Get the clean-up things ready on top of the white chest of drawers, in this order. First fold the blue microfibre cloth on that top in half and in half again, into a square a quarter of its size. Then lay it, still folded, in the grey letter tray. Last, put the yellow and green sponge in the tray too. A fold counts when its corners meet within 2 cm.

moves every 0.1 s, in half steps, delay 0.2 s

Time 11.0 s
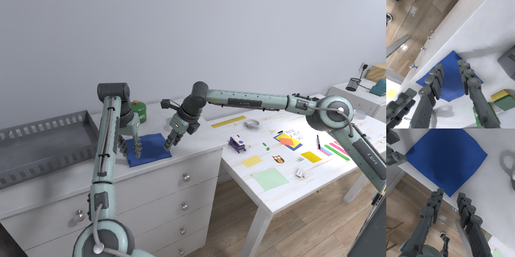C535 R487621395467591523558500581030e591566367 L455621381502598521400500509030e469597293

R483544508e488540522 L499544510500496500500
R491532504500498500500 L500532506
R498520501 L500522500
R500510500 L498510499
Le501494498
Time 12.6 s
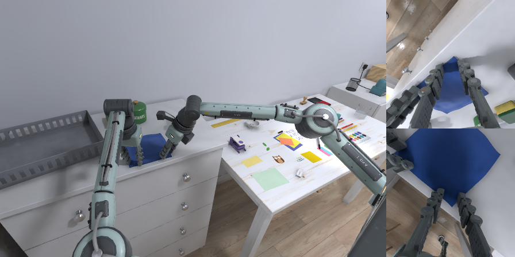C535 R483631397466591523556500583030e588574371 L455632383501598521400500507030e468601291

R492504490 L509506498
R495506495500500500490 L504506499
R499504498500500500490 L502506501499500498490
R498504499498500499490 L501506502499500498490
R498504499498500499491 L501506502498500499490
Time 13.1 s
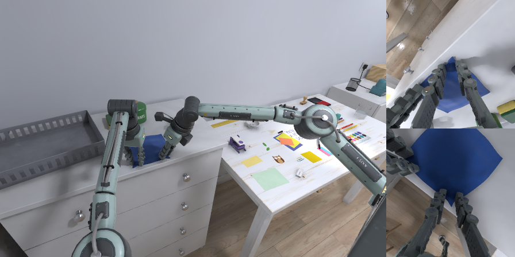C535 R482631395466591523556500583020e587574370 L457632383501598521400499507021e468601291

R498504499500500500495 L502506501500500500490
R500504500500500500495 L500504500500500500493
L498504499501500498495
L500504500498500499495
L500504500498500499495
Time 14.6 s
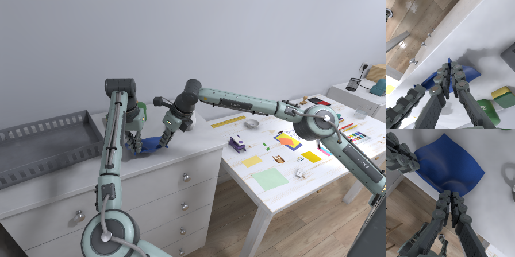C535 R481616396465591523555500584003e585572366 L458616385502598521400500506004e471595296

R519414482503494505500 L520414481500494500500e521448499
R529440462500496500500 L528440460e506454462
R537470442497498495500 L537468440e490464429
R534504435496500493500 L535504433e479490418
R529530446495500495500 L530532444e475514431
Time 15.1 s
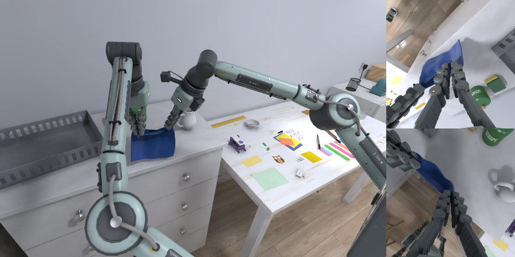C535 R489594387462590523551500586003e594560363 L466594375499598521400499502003e475579291

R516554473 L516556471499500498500e477530456
R499564502499500498500 L500566500e484530483
R484556527 L484558529
R475542545500500500500 L473542546
R470526556501500504500 L470526556
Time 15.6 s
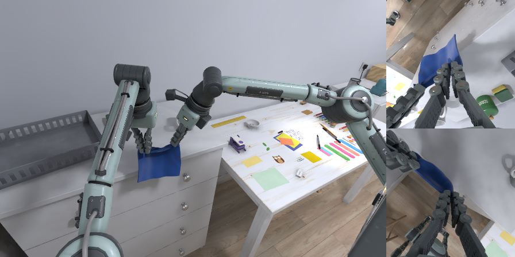C535 R492606381465591521552500586003e599557365 L469605369500598521400500502004e470583280

R469518560 L469518560
R469514562503500505500 L467514561504500501500
R467516561506500508500e475530499 L467514559506500502500
R467514559509500513500 L467514559508500502500
R470512558510500515500 L467514559510500501500e518500540
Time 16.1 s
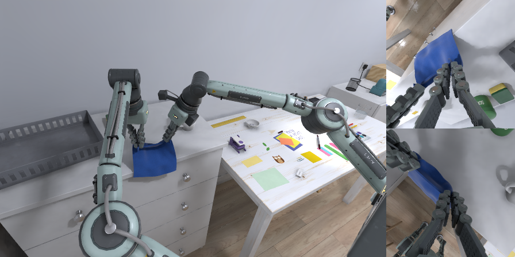C535 R483612397462590522552501586003e590568369 L460612385501598521400501502004e473585294

R469512560512500518500 L467512559512500501500
R470514556512500518500 L468512556514498502500
R477514546510500515500 L475514545
R486514527 L484514527504500501500
R505514491499500498500 L504514493496500501500
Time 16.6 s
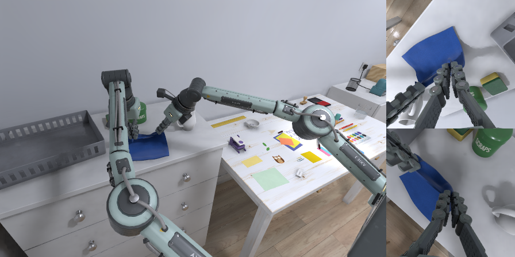C535 R474617413449580531551500586003e587576372 L451616401501595530400501501004e479587308

R519512460491500487500 L521514462489500501500
R523508454492500485500 L522510456487500501500
R518508465493500488500 L518508465488500499500
R509506484496500493500 L511506482
L504502495496500499500
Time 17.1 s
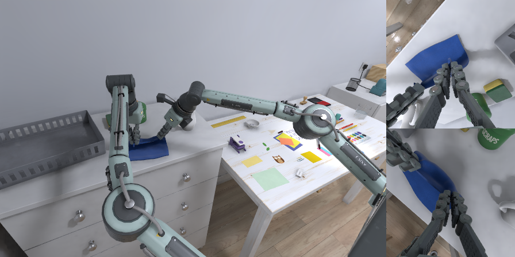C535 R478620406456586526552500586003e588575371 L455619395500597522400500501003e476588304

hold
R502500501
hold
R500500500
R501502498498502499500 L498502499500502500500
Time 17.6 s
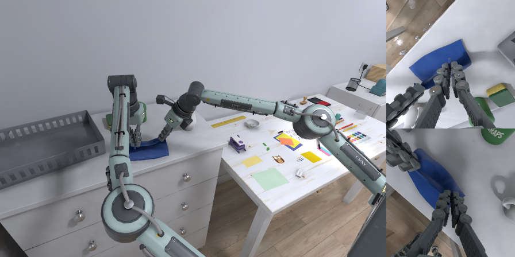C535 R478620406457586526551500586003e587575371 L455620394500598521400500501003e476588304

R500504494499508498500 L496504499500508500500
R498508485497514495500 L493510496500516500500
R496514476495522495500 L489514493500524500500
R497520472496526493500 L489518493500526500500
R499522475496522493500 L493524494500522500500e494510490
R499526479495516495500 L496528493500516500500e493508488
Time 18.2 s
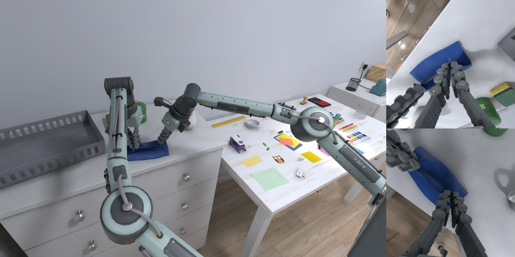C535 R478622403462588528560501580003e584575368 L454621393503598521401500513003e476589304

R501526488495508495500 L500524492
R502520494 L502520492
R501510498499500498500
hold
hold
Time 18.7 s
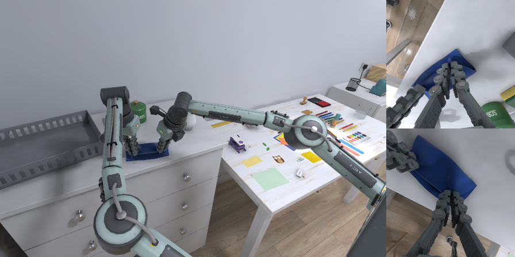C535 R478628398471591529570500572003e579579363 L453628391505598520403500524003e474592301

hold
R500500500500500500525 L500500500500502500524
hold
L500500500500500500500
hold
hold
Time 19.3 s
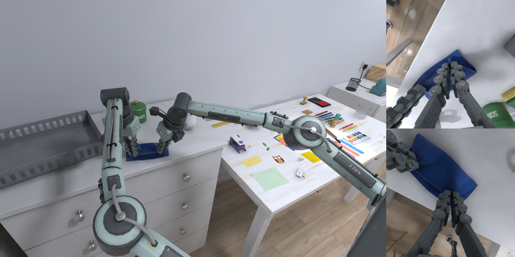C535 R478629398471591528570500572005e579579363 L453628391505598520403500525003e473592301

hold
hold
hold
hold
hold
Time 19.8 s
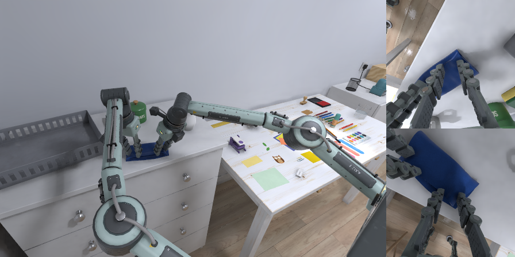C535 R478629398471591528570500572028e579579363 L453628391505598520403500525028e473592301

R506474502500498500500 L500490500
R517448507500496500500 L500480500
R541438509499496502500 L500474500
R564446507 L500474500
R586460505500498500500 L502476501
R597472502 L502476501
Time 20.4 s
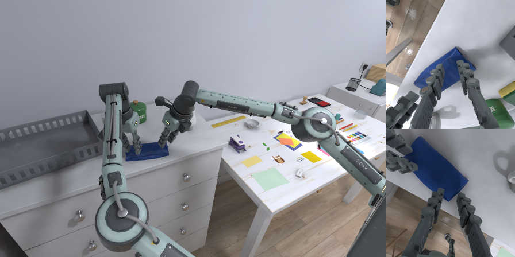C535 R486617400470591528568500573028e589570368 L453623391505598520403500525028e475590302

R603478503 L500476500
R603480503 L502478501500496500500
R601478501e599460517 L507482504498490501500
R603478501e599466510 L511488505496486501500
R603480503e597476510 L513494506496484501500
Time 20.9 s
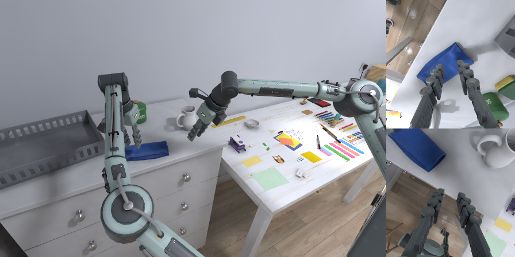C535 R514610400469591528567500574028e618555376 L454617392504598520402500521028e477587304

R603480503e597484508 L513500506496482501500
R603480503e596490504 L514502508496482499500
R603480503e596496499 L515502506496484499500
R603478503e594502497 L513502506496484499500
R603478501e595506495 L513502506496482501500
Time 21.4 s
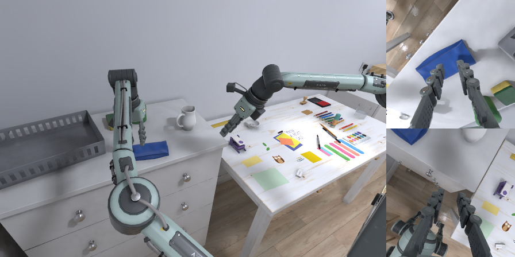C535 R542604401469591528567500574028e646551378 L457617393502599516400501505028e479586307

R603480501e593512492 L515502506496482501500
R603480503e592518490 L515502506494484498500
R603478503e588526491 L513502506494482498500
R603478503e584544502 L512502508496482501500
R603480503e579552505 L512502508496484501500
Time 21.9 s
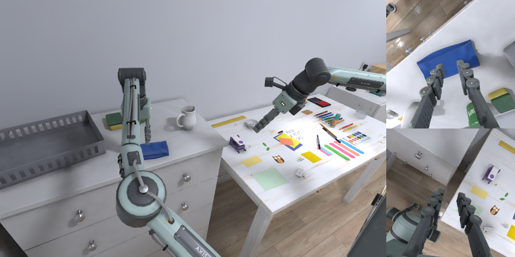C535 R568598401469591528567500574028e668554376 L461617395500599511401501490028e481585310

R600480505e574556504 L513502506496484499500
R600478505e567554498 L511502505496486499500
R595482503e559552495 L508502502498490501500
R574486502e540544498 L506502502498492501500
R549490501 L504502501
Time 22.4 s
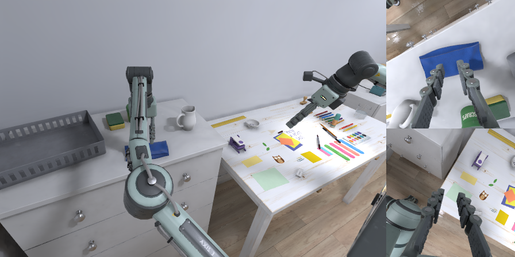C535 R596592402469591528567500574028e691568376 L464618397498600507403500475028e484584313

R524496502 L501502502500498500500
hold
R500500500
hold
L500502500500500500529
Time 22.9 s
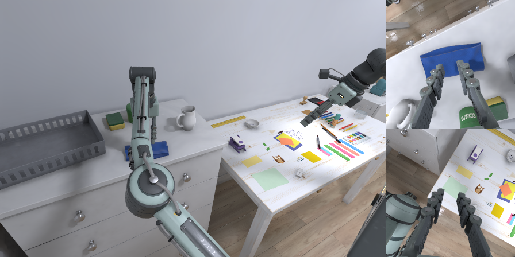C535 R605590403470591528567500574028e698575375 L465618397498600507404500472028e484584314

L501512504
L501522511
L500528515
L501528513
L502526509
L501524504
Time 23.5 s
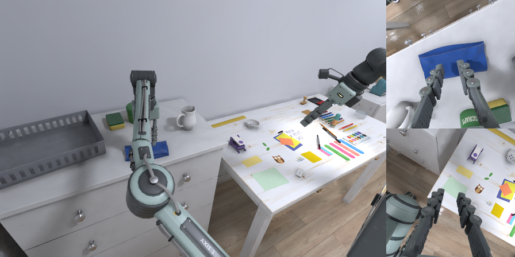C535 R605591403470591528568500574028e698575375 L465622399498600507404500472032e484586315

L499522502e493504494
L500522500e493504494
L500522500e493508494
L500520500
L500512500
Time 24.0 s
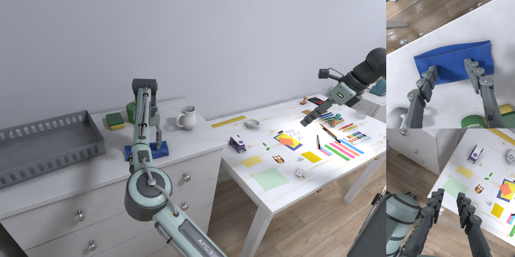C535 R605590403470591528568500574028e698575375 L465629400497600507404499472057e483588315

hold
hold
hold
L500502500501500498490
L500504500501500498490
L500504500498500499490
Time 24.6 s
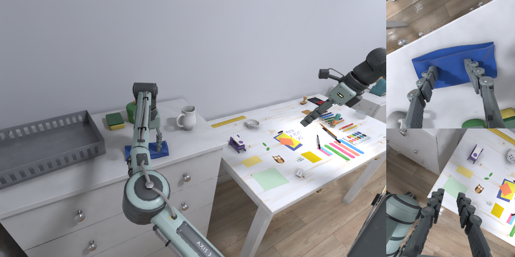C535 R605590403470591528568500574028e698575375 L465631400497600507404500472057e482589314

hold
L500504500500500500490
L498504499500500500490
L498504499500500500490
L499506502500500500490
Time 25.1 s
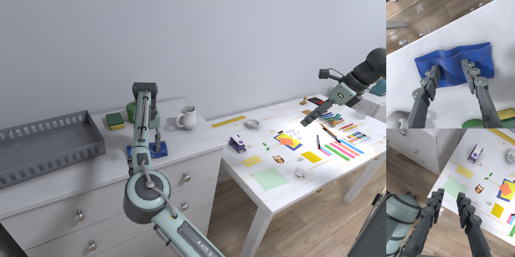C535 R605590402470591528568500574028e698575375 L465631400498600507404500472040e482590315

L498504499500500500490
L498504499500500500490
L500504500500500500490
L500504500498500499491
L498504499498500499493
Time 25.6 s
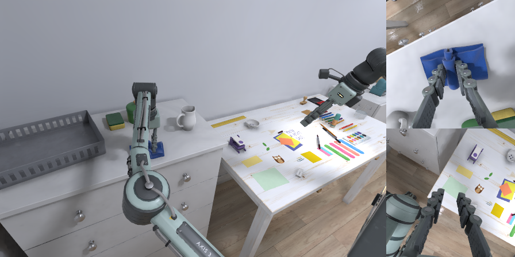C535 R605590403470591528568500574028e698575375 L465631400498600507404500472018e482590314

L499504502500500500494
L500504500500500500495
hold
hold
hold
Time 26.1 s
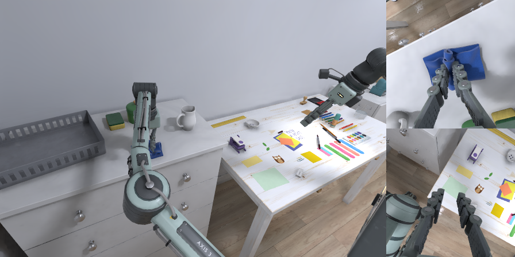C535 R605590402470591528568500574028e698575375 L465631400498600507404500472008e482590315

L498476501500508500500
L498448499500518500500
L503430497500524500500
L504432493500528500500
L506446487499532502500
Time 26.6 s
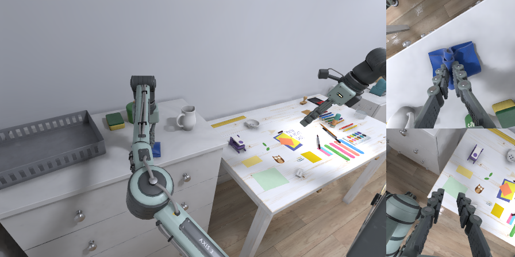C535 R605590403470591528568500574028e698575375 L465622400499600507401500483008e485586317

L510466480498536501500e500478485
L512480472498538501500
L513488468498538499500
L513494466498538499500
L515496467498536499500
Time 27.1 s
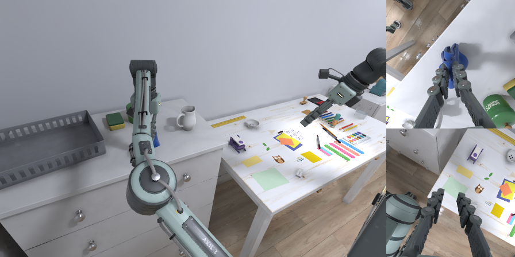C535 R605590403470591528568500574028e698575375 L468612394500600506401499517008e484581312

L516498465496536501500
L516498465496538501500
L515498467498538501500
L513498466498538499500e488490468
L513496466496536499500e494482467
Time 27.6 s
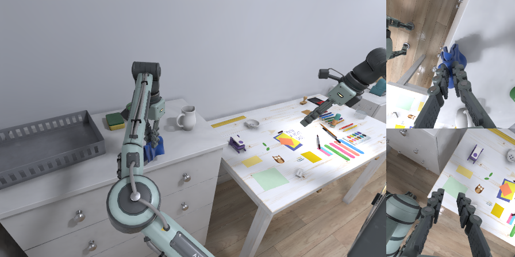C535 R605591403470591528568500574028e698575375 L472612384500600504413498550008e478583303

L515496467496536501500e494488469
L515498467498538501500e493484471
L513498466498538501500e492488467
L515502467498536499500e489498470
L514516471496534499500
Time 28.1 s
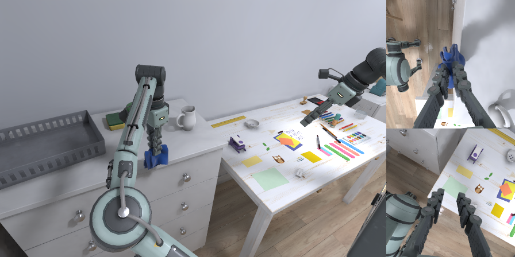C535 R605590403470591528567500574028e698575375 L476611375500600502436499577008e476579294

L507546481498524499500
L499570498500514500500
L488564520
L479544538503502503500
L474522551505500505500e510502532
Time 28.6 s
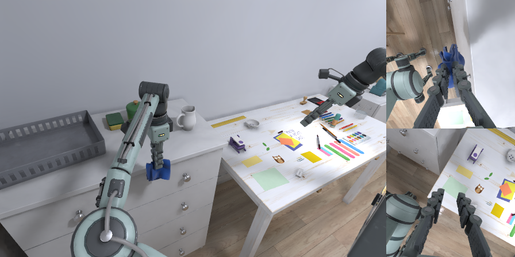C535 R605590402470591528568500574028e698575375 L477623372500600500451500587008e472585290

L470508556507500504500e515496535
L467502559509502505500e517498538
L467502559509502506500
L467502559507500506500
L469502560509500506500
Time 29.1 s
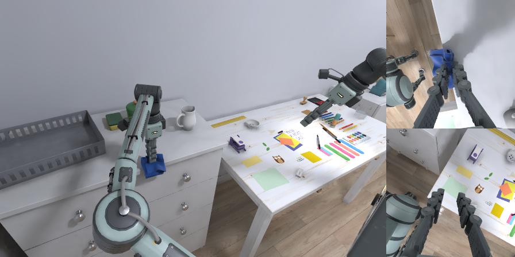C535 R605590403470591528568500574028e698575375 L469627387497600506451494587008e476585301

L467502559509500506500
L468502558509500506500
L472500550509500506500
L478500542
L487500524505500504500
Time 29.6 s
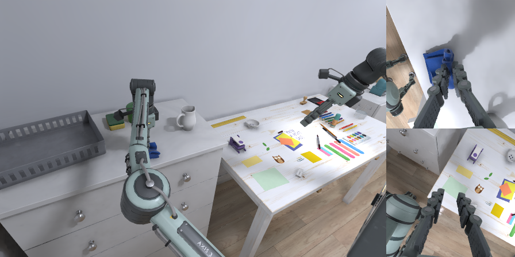C535 R605591403470591528568500574028e698575375 L460628403493599511452487587008e484587315

hold
hold
hold
L499500502500500500538
hold
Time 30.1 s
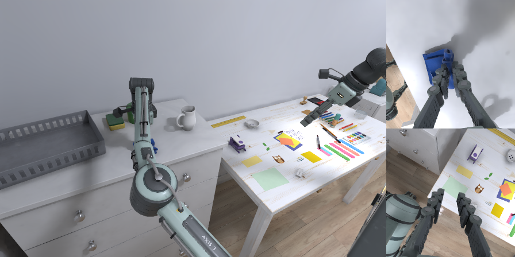C535 R605590403470591528568500574028e698575375 L459628406492599513452485586008e485588318

hold
L500500500
hold
hold
hold
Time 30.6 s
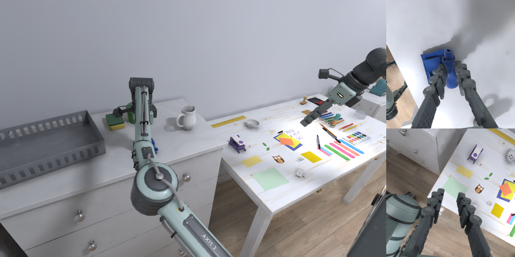C535 R605590403470591528568500574028e698575375 L459628406492599513452485586030e486588318

hold
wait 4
L500498500
L501482498503500503500e498484491
L504464495
L508456486
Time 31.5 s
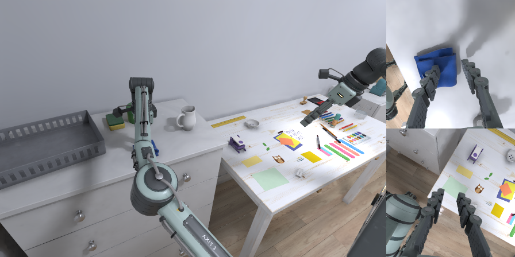C535 R605591403470591528568500574028e698575375 L459626406491599514452483586046e485586317

L512460478499500498500
L517474469491500494500
L518490464484500489500
L516496471486500492500
L509498482491500495500
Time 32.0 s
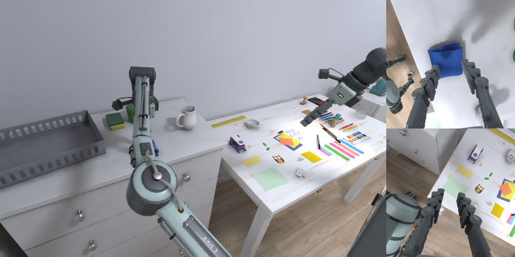C535 R605590403470591528568500574028e698575375 L463618399494599509451490587046e485582315

L505500491
L501500496499500498500
L500500500
hold
L500504500500500500506
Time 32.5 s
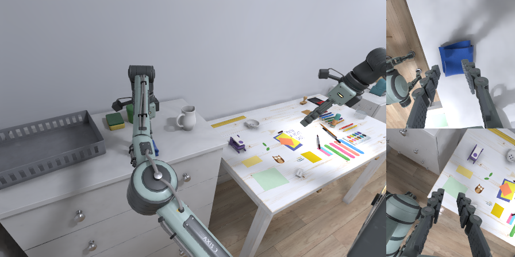C535 R605590403470591528568500574028e698575375 L464617396497600505451495587046e485582315

L497516495505500504500
L493526488509500505500e466506451
L494530486509500505500
L496528491509500505500
L499526496
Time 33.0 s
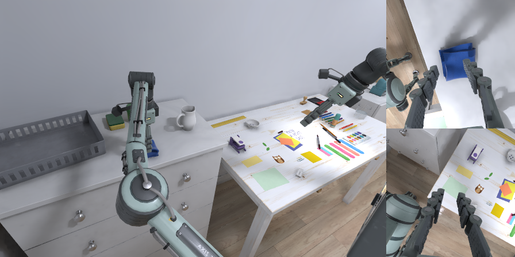C535 R605590402470591528568500574028e698575375 L463622394494599510451489587052e480584307

R500500500 L499522498
L500520500
L500520500
L498520499
L498516499
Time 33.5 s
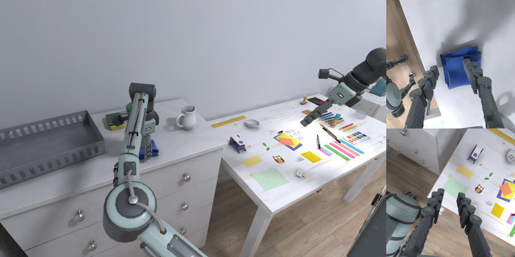C535 R605590403470591528568500574028e698575375 L463629394493599512451486586052e477587304

L500510500
hold
hold
L495502509500500500460
L491500518500500500460
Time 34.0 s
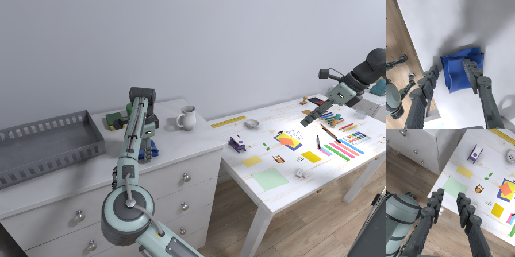C535 R605590403470591528568500574028e698575375 L463631394493599512452486586052e476588303

L490498522500502500460
L491500518
L493500511500500500500
L497500503500498500490
L500502500500500500490
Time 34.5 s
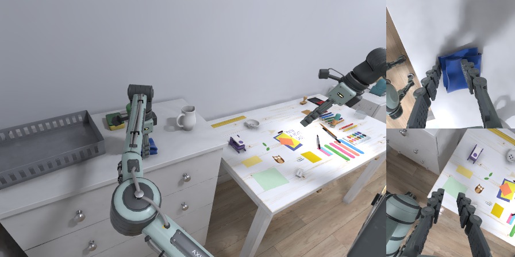C535 R605590403470591528568500574028e698575375 L460630398493599512452486587037e478588308

L501502498500500500491
L500502500500500500492
L500502500500500500490
L500502500500500500490
L500502500498500499490
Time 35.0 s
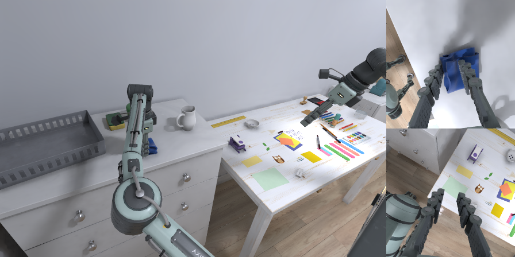C535 R605590403470591528568500574028e698575375 L460630398493599513452486586027e479588308

L500502500498500499492
L500502500500500500493
L498502499500500500491
L498502499500500500494
L500502500500500500495
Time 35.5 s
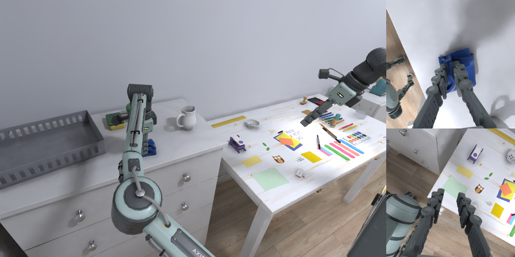C535 R605590403470591528568500574028e698575375 L460630398493599512452486586010e479588309

L500502500500500500495
L500502500500500500495
L500502500500500500495
L501502498
L506502487
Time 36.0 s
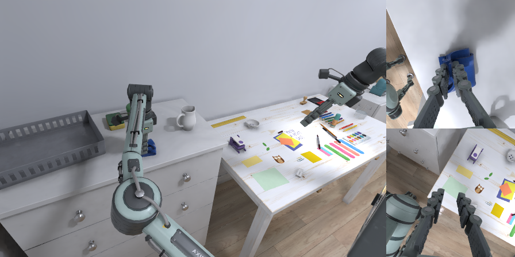C535 R605590403470591528568500574028e698575375 L460630398493599513452486586009e479588308

L514502473e486490469
L518502465
L520502464
L518502464
L518502465
